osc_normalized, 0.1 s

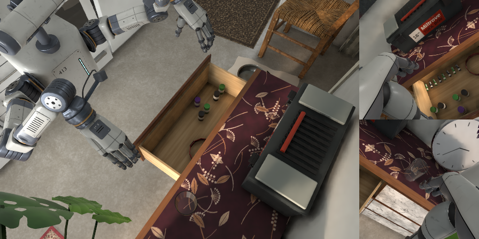R 514 -135 429, 0 0 -100, 100 0 0, 96, tips 15 -12 123, 21 106 124, 4 106 125, -13 107 122, -28 104 102. L 474 280 468, 0 0 -100, -100 0 0, 96, tips 15 12 123, 21 -106 124, 4 -106 125, -13 -107 122, -28 -104 102. Camera 804 -212 1053, -29 35 -89, 81 58 -3

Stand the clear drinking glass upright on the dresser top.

[0.000, 0.000, 0.000, 0.000, 0.000, 0.000, -1.00, 0.000, 0.012, 0.006, 0.000, -0.012, 0.006, 0.000, -0.012, 0.000, 0.000, -0.012, 0.000, 0.000, -0.012, 0.006, 0.000, 0.000, 0.000, 0.000, 0.000, 0.000, -1.00, 0.000, 0.000, 0.000, 0.000, 0.000, 0.000, 0.000, 0.000, 0.000, 0.000, 0.000, 0.000, 0.000, 0.000, 0.000]
